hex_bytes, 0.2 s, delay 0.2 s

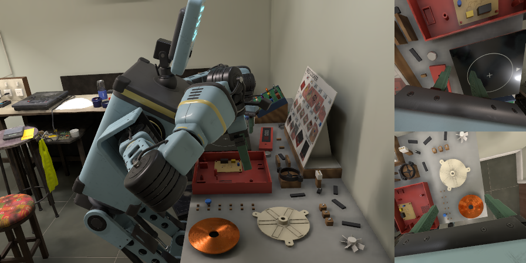R 99 411 781, 22 98 -2, -6 0 -100, 110. L 167 560 1294, 0 100 1, -84 0 54, 44. Base. Camera 673, -3 39 92, 100 7 0

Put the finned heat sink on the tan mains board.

80080080080080080000067A7458027F980C4C29A1800800800
